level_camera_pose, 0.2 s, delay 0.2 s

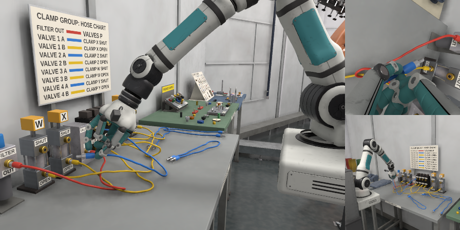R -199 248 664, -51 84 -19, -56 -16 82, 15, tips 0 -13 149, -20 6 93, 16 22 146, -5 3 147, 12 4 125. Base. Camera 393, 0 22 98, 100 -1 0
R450562416449584481444484582015t500500500i500500500m500500500r500500500l500500500 B500500500

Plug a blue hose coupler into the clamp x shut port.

R447561426452587490456486589000t500508496m499500500r504497497l500500499
